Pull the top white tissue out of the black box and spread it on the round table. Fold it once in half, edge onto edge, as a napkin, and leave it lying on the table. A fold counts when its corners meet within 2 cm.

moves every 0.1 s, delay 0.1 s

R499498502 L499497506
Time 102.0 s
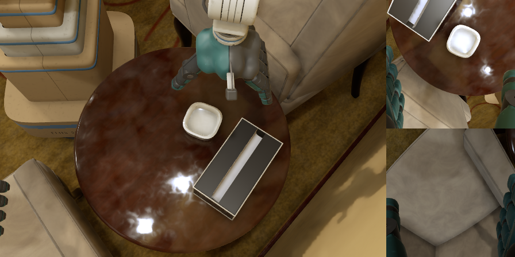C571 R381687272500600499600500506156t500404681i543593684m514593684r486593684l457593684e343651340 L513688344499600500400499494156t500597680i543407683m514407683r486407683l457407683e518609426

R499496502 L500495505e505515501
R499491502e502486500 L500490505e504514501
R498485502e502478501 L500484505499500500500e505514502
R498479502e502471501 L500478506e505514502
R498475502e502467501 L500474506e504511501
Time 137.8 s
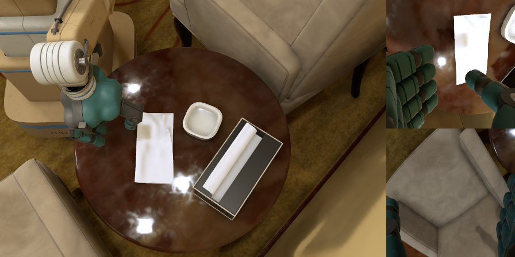C571 R381645271500600499600500506156t500404681i543593684m514593684r486593684l457593684e344598344 L451709328514599500599486498045t500537681i543466683m514466683r486466683l457466683e445668406

hold
hold
hold
hold
hold
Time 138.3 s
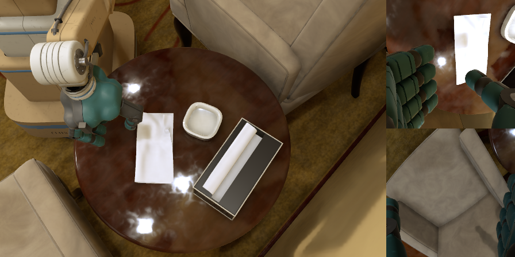C571 R381645271500600499600500506156t500404681i543593684m514593684r486593684l457593684e344598344 L451709328514599500599486498045t500537681i543466683m514466683r486466683l457466683e445668406

done
